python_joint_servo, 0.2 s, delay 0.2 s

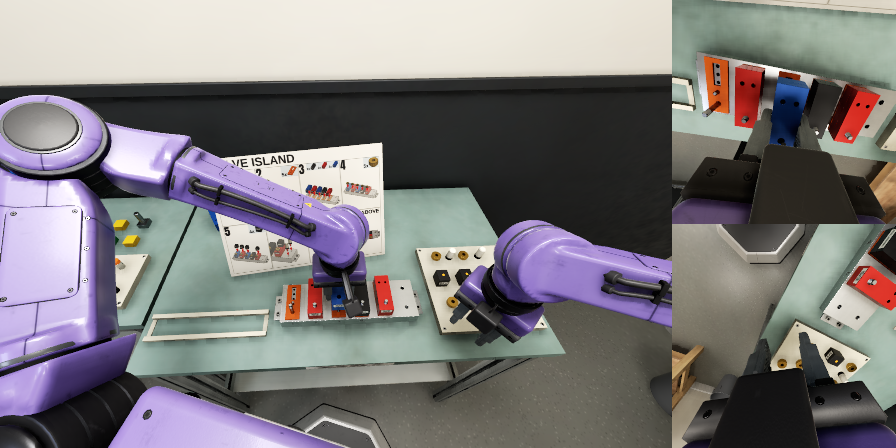R joints 134 55 57 137 -43 -92 -46, 343 -168 149, 0 0 -100, 57 82 0, 39. L joints 125 30 57 125 -53 -75 121, 376 77 95, 4 1 -100, 29 -96 0, 32. Torso joints 712. Base. Head 14 49. Camera 126 19 606, 64 16 -75, 25 -97 0
right.servo_j([2.344, 0.967, 0.988, 2.387, -0.746, -1.600, -0.808])
right.gripper.move(0.039)
left.servo_j([2.177, 0.531, 1.002, 2.181, -0.919, -1.313, 2.106])
left.gripper.move(0.032)
torso.move(0.712)
base.move(0.000, 0.000, 0.000)
head.move(0.249, 0.848)

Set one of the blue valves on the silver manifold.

left.servo_j([2.167, 0.528, 0.992, 2.182, -0.941, -1.298, 2.108])
left.gripper.move(0.024)
